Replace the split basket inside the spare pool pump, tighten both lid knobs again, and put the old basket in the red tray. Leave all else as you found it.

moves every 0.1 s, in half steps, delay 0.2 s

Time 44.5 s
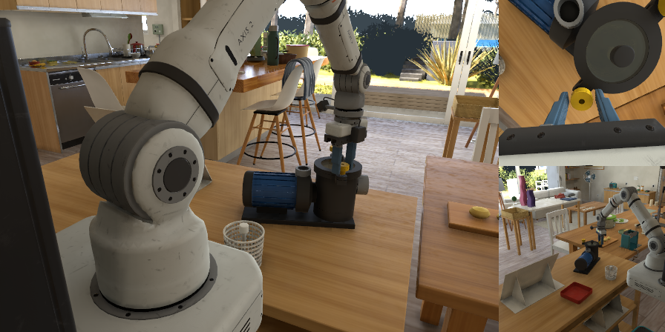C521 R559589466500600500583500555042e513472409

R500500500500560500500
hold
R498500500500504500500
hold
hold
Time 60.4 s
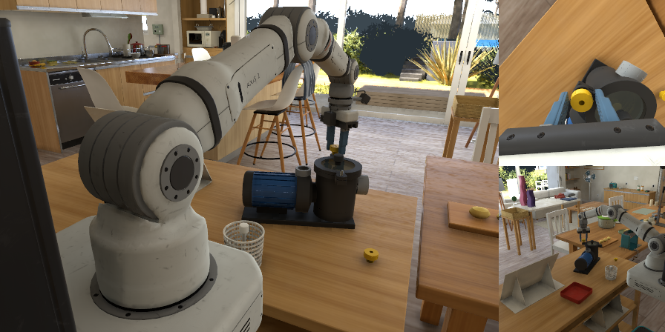C521 R564589507499600499538500407042e517506431

R500498498500614500500
R500498498500614498500
R500500500500614498500
R500500500500614500500
R500500500500614500500
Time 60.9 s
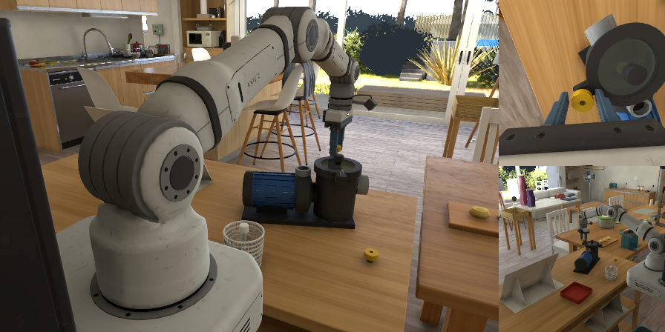C521 R564590507500600500439500421042e517505431

R500500500500614500500
R500500500500614500500
R500500500500590500500
R500500498500546498500
hold
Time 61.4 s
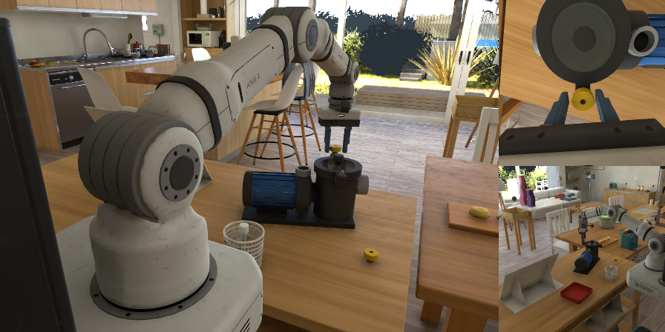C521 R564590507500600500401500512042e517506431

hold
hold
R500500500500500500460
R500498500500500500460
R500498500500500500460
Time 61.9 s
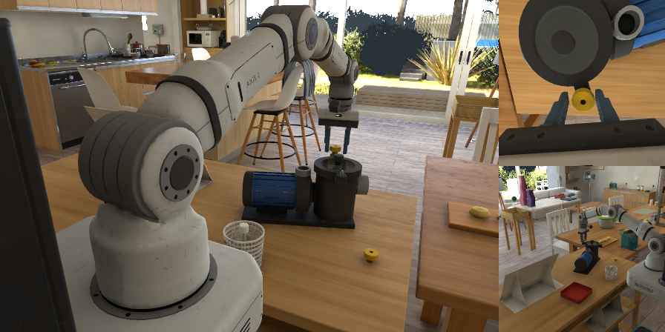C521 R564590507501600500405501532042e517505431

hold
hold
hold
R504500499500474500500
R504500499500430500500
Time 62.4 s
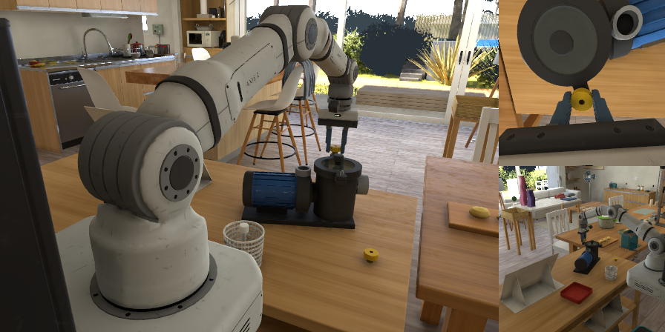C521 R564590507501600500405500532031e517505431

R504500499500398500500
R504500499500388500500
R504500499500386500500
R504500499500384500500
R504500499500384500500
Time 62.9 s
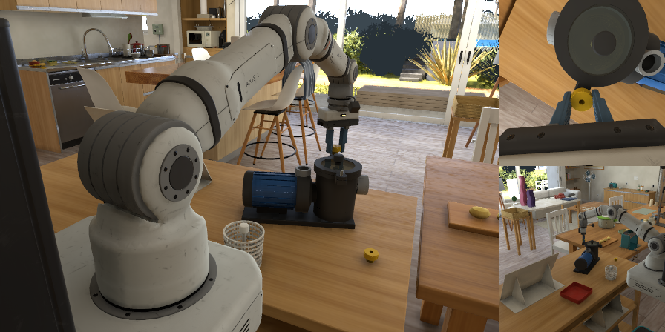C521 R564590507500600501408500461031e517505431

R504498499500384500500
R504498499500384500500
R504498499500384500500
R504498499500384500500
R504498499500384500500
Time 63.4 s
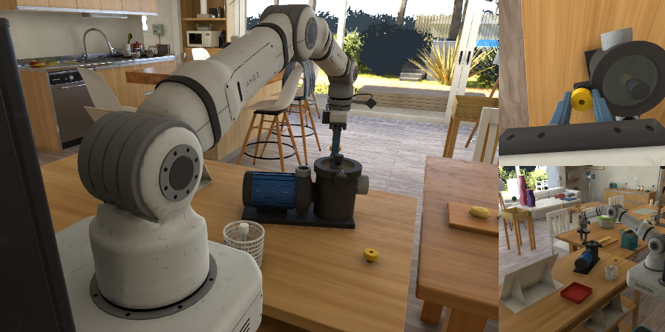C521 R564590507500600501487500401031e517505431

R504498499500384500500
R504498499500384500500
R504498499500384500500
R504498501500384500500
R504498501500384500500
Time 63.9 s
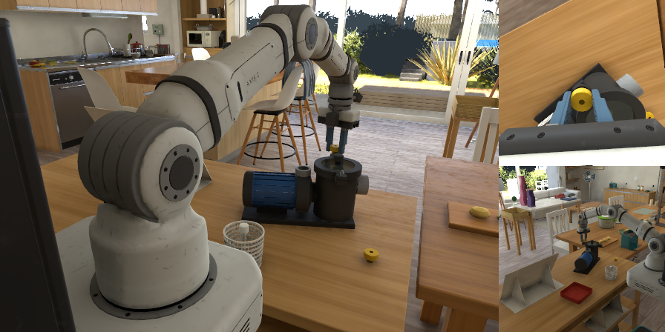C521 R564590507499600500579501439031e517505431

R504498499500384498500
R504498499500384498500
R504498499500384500500
R504498499500384500500
R504498499500384500500
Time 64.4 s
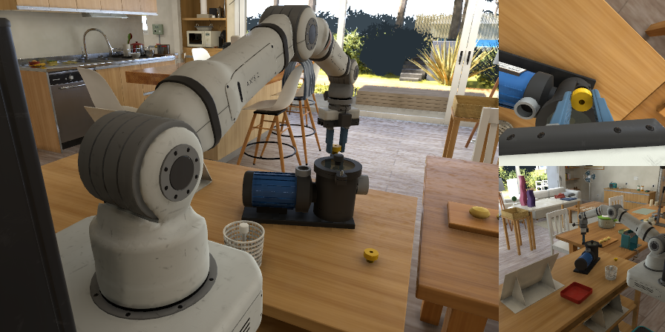C521 R564590507500600499593500538031e517505431

R504498499500384500500
R504498499500384500500
R504498501500386500500
R504498501500386500500
R504498501500384500500
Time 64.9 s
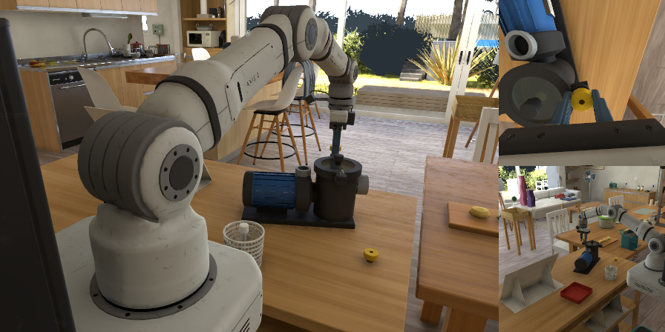C521 R564590507501600500514500599031e517505431

R502498498500384500500
R502498498500408500500
R502498498500452500500
hold
hold
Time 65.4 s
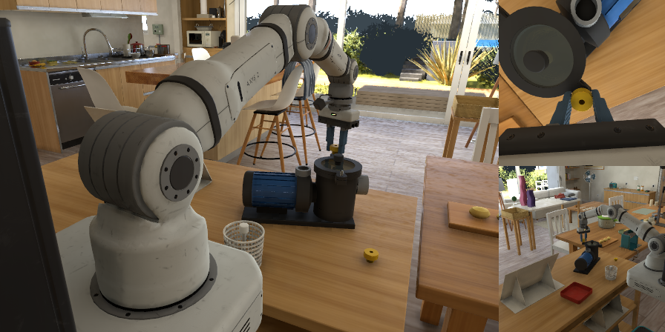C521 R564590507501600500430500572031e517505431

R504498499500500500514
R504498499500500500511
hold
hold
R498500500
hold
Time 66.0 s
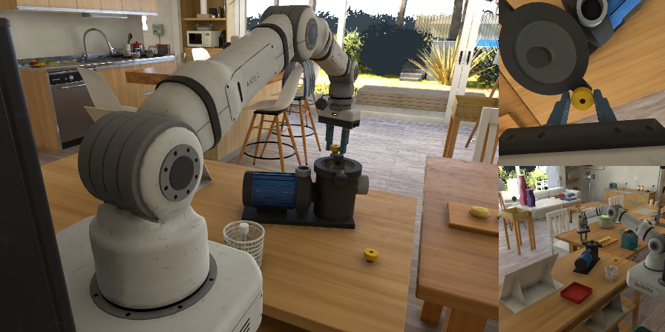C521 R565589507501600500429500570041e517505431

R500500500500506500500
R500498500500546500500
R500498500500588500500
R498498500500610500500
R500498500500614500500
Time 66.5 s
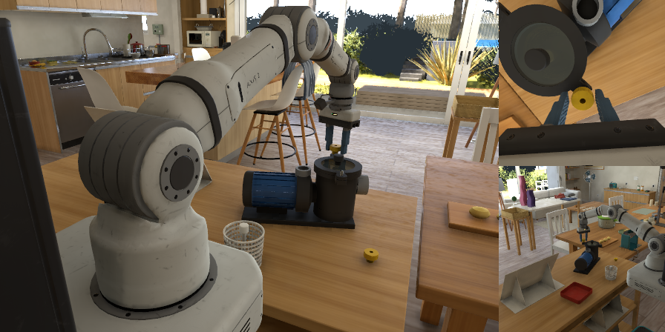C521 R565589507501600500439500579042e517505431

R500498500500614500500
R500500498500614500500
R498500498500614500500
R498500498500614500500
R500500500500614500500
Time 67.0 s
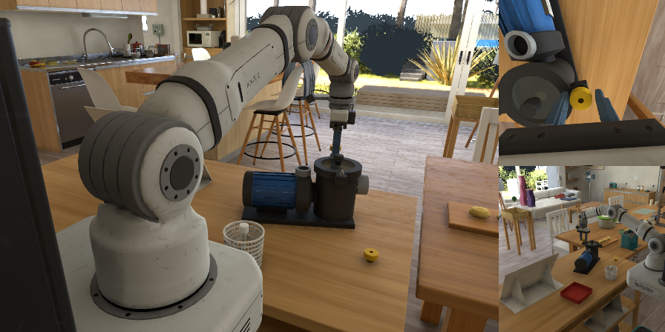C521 R565589507500600500535500594042e517505431

R500500500500614500500
R500498500500614500500
R500498500500614500500
R500498500500614500500
R498500500500614500500
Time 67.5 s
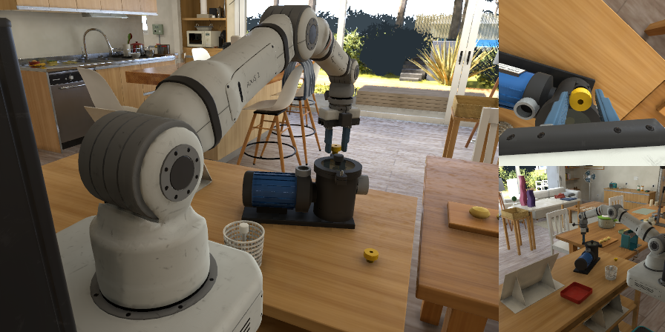C521 R564589507500600500599500517042e517505431

R498500500500614500500
R498500500500614500500
R500500500500614500500
R500498500500614500500
R500498500500614500500
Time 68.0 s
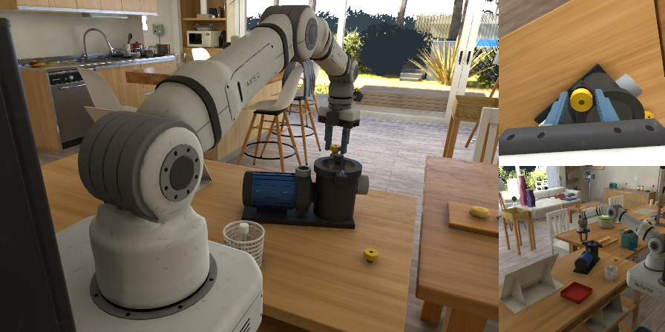C521 R564589507500600500564500423042e517505431

R498498500500614500500
R498500500502614500500
R500498500502614500500
R500498498500614500500
R500500500500614500500
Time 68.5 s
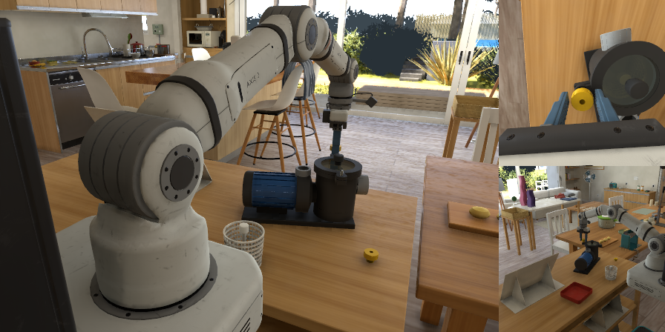C521 R564589507500600500467500406042e517505431

R500500500500614500500
R500500500500614500500
R500498500500614500500
R500500500500608500500
R500498500500568500500
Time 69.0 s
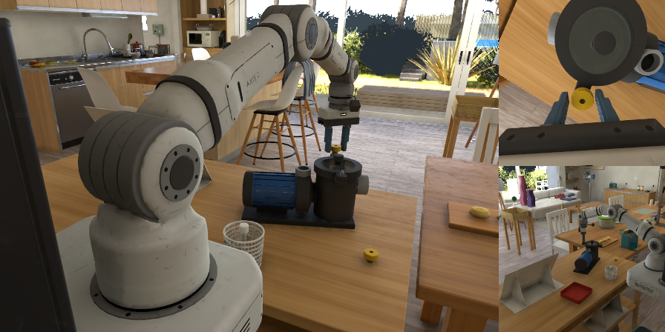C521 R564589507500600501402500481042e517505431

R500500500500526500500
hold
hold
R500498500500500500460
R500498500500500500460
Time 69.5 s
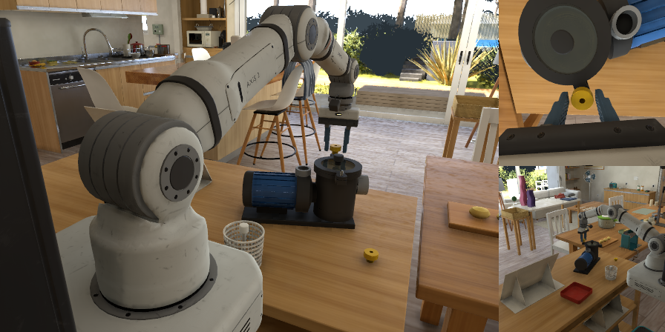C521 R564589507500600500405500532042e517505431

R500500498500500500460
R500500498
R500500498500492500500
R500500498500452500500
R500500498500412500500
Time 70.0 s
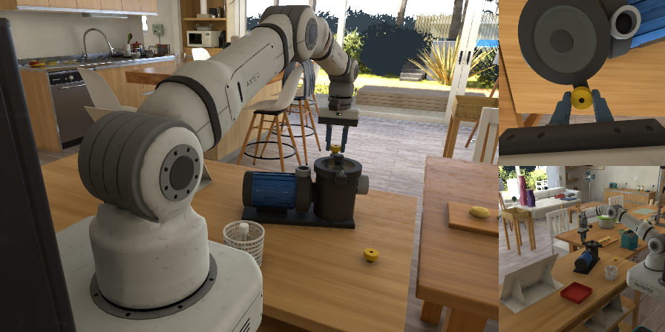C521 R564589508500600501405500532032e517505431

R500500498500390500500
R500500498500386500500
R500500498500384500500
R502500498500384500500
R502500498500384500500
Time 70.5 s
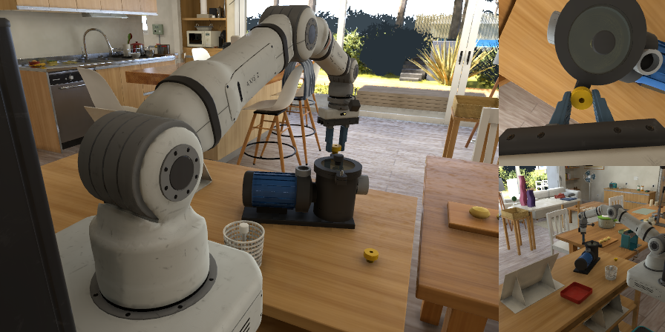C521 R564589507500600500408500461032e517505431

R502500498500384500500
R504500499500386500500
R504500499500386500500
R504500501500384500500
R504500501500384500500
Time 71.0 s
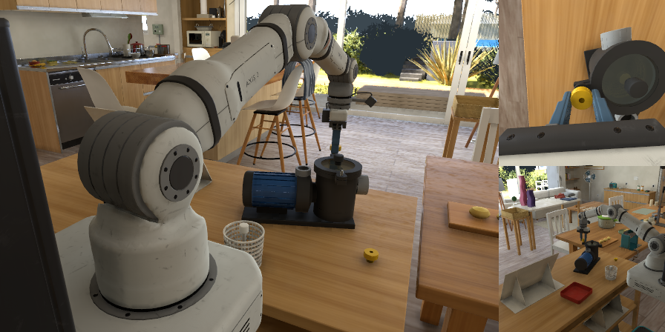C521 R563589507499600500488500401032e517505431

R504500503500384500500
R504500503500384500500
R504500503500384500500
R503500505500386500500
R503500505500386500500
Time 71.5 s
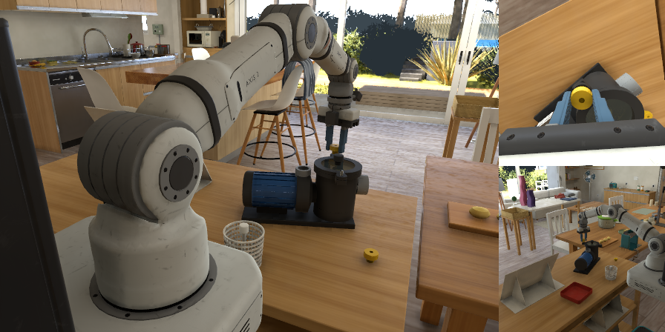C521 R564589506500600499580500439032e517505431

R501500504500384500500
R501500504500384500500
R501500504500384500500
R501500504500384500500
R499500504500384500500
